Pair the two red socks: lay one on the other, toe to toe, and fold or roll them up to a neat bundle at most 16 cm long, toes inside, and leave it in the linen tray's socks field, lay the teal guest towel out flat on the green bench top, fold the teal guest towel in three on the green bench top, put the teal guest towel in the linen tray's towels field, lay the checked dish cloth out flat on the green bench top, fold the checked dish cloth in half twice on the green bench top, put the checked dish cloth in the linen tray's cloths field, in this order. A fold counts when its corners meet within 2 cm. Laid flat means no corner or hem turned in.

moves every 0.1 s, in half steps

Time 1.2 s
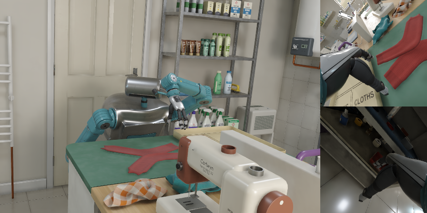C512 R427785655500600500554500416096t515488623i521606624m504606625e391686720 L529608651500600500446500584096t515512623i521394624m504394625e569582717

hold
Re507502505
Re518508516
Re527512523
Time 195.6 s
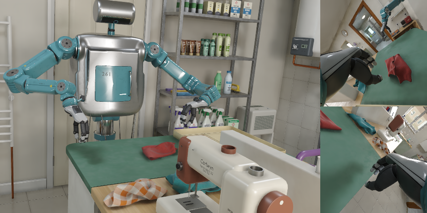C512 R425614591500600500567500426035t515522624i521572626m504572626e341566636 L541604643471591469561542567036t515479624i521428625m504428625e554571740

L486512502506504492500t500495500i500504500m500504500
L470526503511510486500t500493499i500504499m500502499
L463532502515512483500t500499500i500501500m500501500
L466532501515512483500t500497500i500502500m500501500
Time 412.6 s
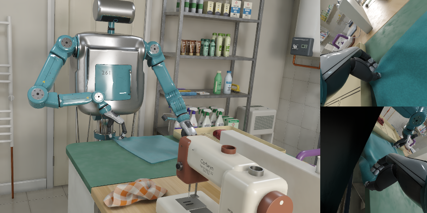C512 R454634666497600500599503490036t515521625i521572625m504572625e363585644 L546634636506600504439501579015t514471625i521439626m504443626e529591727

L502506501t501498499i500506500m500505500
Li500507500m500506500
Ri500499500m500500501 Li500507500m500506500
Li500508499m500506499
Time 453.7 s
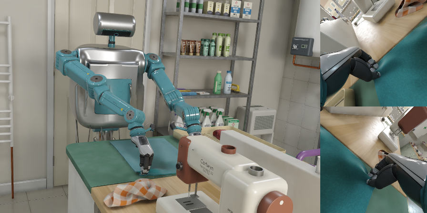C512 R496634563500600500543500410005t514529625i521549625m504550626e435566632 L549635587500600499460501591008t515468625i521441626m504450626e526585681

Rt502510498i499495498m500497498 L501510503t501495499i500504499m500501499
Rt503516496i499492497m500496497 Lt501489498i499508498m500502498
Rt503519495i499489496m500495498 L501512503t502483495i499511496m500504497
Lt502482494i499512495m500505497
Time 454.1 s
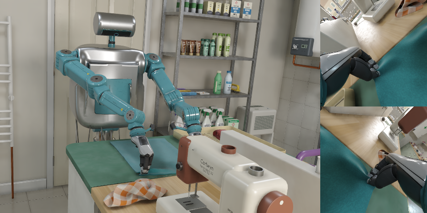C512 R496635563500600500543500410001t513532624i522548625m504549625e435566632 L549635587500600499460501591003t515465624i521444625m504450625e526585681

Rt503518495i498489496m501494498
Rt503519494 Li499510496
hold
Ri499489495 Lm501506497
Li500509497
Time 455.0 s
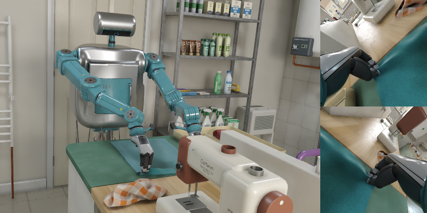C512 R496634563501600498543497410001t513532624i522548625m504548625e428568627 L549634587501600498460503592001t515463624i521446625m505449626e527585682

R493478510493500496500 L496478507493500496500
R492466516491500496500 L495466515491500496500
R489458522487500494500 L494460522487500494500
R486458529486500491500 L489462528487500494500
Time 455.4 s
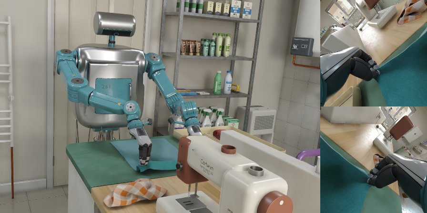C512 R494626566505599489542488410001t513532624i522548625m503548625e415568620 L548626591505599489460512591001t515463623i521446625m505448626e529591688

R483462534488500492500 L487464536487500494500
R480468541487498494500 L486466542486500493500
R479474543487498494500 L485470544487500494500
R486486529493500496500 L490482529493500496500
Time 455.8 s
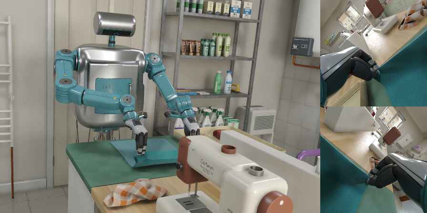C512 R491619575510597480542477412001t513533624i522548625m503548625e403569615 L545619599509598480461522589001t515463623i521446625m505448626e532598699

hold
hold
hold
hold
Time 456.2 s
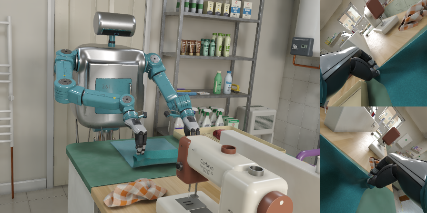C512 R491619575510597480542477412001t513533624i522548625m503549625e402569615 L545619599510597480461522589001t515463623i521446625m505448626e532598701

hold
L500500500
hold
R493492514496500498500 L491494514496500500500
R485482535491500496500 L478484536488500497500
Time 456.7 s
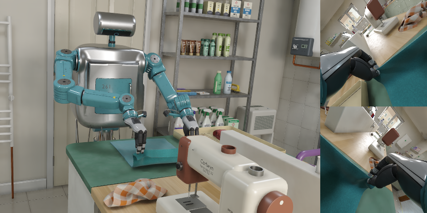C512 R490618577511597478542475412001t513533624i522548625m503549625e402569615 L544618601510597477461525589001t515463623i521446625m505448626e532599702

R476480553487500494500 L470480552485500495500
R472484562486500493500e467510495 L470486557486500493500
R473492560486500493500 L475496557487500494500
R475496557486500493500 L476504557487500494500
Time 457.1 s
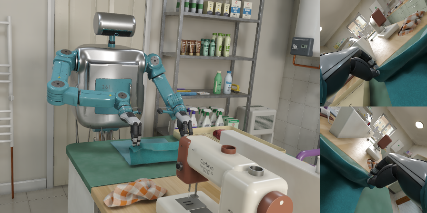C512 R484615589516593467540464416001t513533624i522548625m503549625e394572614 L538615613514593467463536586000t515463623i521446625m505448626e532606715

R473502556487500494500 L476508557487500494500
R472512558487500496500e483522507 L476510555485500495500
R474518554485500495500 L478516549486500493500
R475522550486500493500 L480524546487500494500e481512571
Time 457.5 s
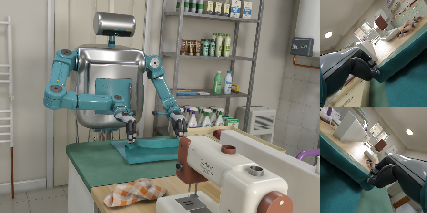C512 R479617601520588458538453421001t513533624i522549625m503549625e391577616 L534618624518588457465547581000t516462623i521446625m505448626e528611731

R480526546487500494500 L479530543487500494500
R484532541487500494500 L479532539486500493500
R488538534486500493500 L484534532486500493500
R489538528486500493500e503528517 L488536525486500493500
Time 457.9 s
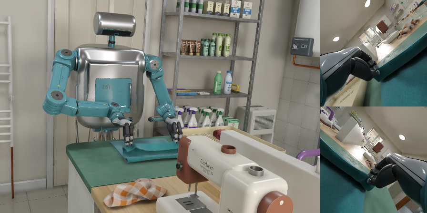C512 R476623609525582449536443426001t513533624i522549625m503549626e390584620 L530624632522582448467557576000t516462623i521446625m505448626e522613745

R492536521489500495500 L493536519487500494500
R497532514491500496500 L496532513490500497500
R498526508493500496500 L500526509493500496500
R497522505493500496500 L500520504493498496500
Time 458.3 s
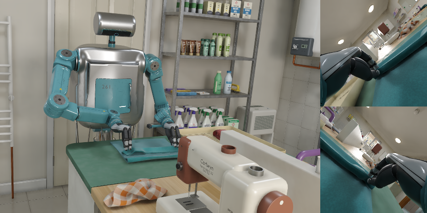C512 R475629611527578444534438429001t513533624i522549625m503549626e390589623 L529630634524578443469562572000t516462623i521446625m505448626e514614752

R498516504 L499514502
L500508500498500499500
hold
hold
hold
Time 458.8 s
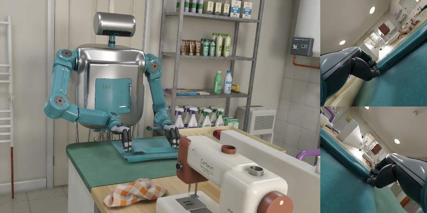C512 R475631612528577442533436431001t513533624i522549625m503549626e390590624 L529632634526577441469564570000t516462623i521446625m505448626e511615753

R500492491498500499500 L505488494
R502486483 L510480489
R504488482 L511482487
R505494485e502488492 L511490487
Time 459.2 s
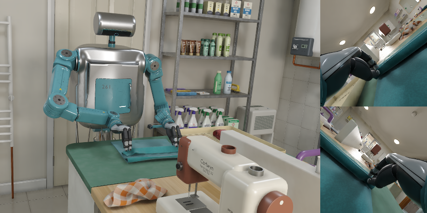C512 R476629609528576442533436431001t513533624i522549625m503549626e390589623 L531629632525577441469564570000t516462623i521446625m505448626e514615751

R503498484 L511498487
R505502485 L508506488
R505510485 L506510487
R507512486 L504514487
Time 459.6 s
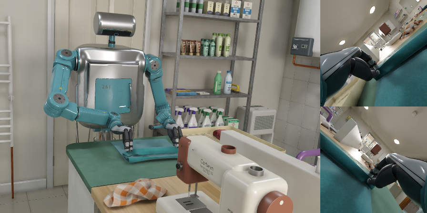C512 R477629606528576442533435431001t513533624i522549625m503549626e391588623 L532629630526577441469564570000t516462623i521446625m505448626e515615748

R503510490 L503512490
hold
hold
hold
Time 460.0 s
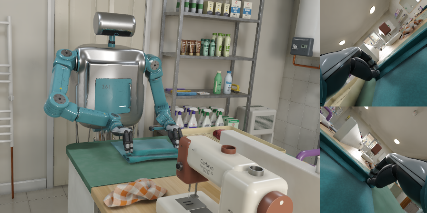C512 R477630605528576442533435431001t513533624i522549625m503549626e391588623 L533630628526576441469565570000t516462623i521446625m505448626e514615747

R504478495504500502500 L505480494504500502500
R509456491505500503500e502474483 L509458486507500504500e546488478
R511448486505500503500 L511448481507498504500
R511452481507500504500 L513448478508498502500
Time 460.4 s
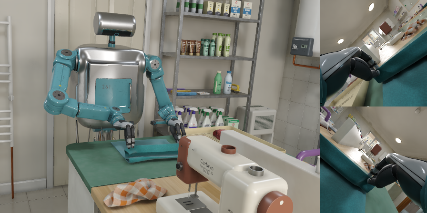C512 R479622603527579445534439429001t513533624i522549625m503549626e391584620 L534622625525579444467561572000t516462623i521446625m505448626e521614742

R515454474509500504500 L514450471508500502500
R518456467507500504500 L518456462507500504500
R522464460507500504500e511466483 L519464456507500504500e539480439
R524472451509500504500 L519470452509500504500
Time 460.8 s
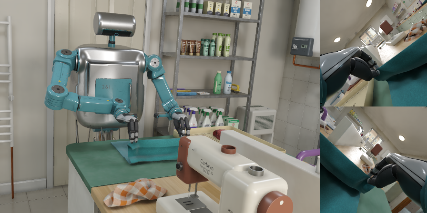C512 R483614595524583450536444425001t513533624i522549625m503549626e392578617 L538613617523583449466556576000t516462623i521446625m505448626e529610731

R525484448509500504500 L520482450509500504500
R524494447508500502500 L521496448509500504500
R524502445507500504500e515482496 L523504449507500504500
R525506443509500504500 L524506447507500504500
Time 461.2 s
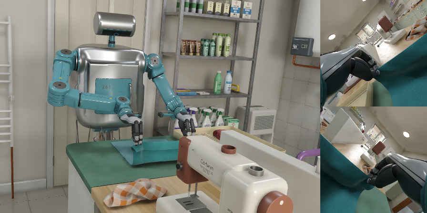C512 R488613583521587455537450422001t513533624i522548625m503549626e395573615 L542613606521587455465549579000t516462623i521446625m505448626e532606718

R526516446507498504500 L525514448507502504500
R521524448505500503500 L524524447507502504500
R518532449505500503500 L520530450505500503500
R517536451506500501500e528500507 L518534453505500503500
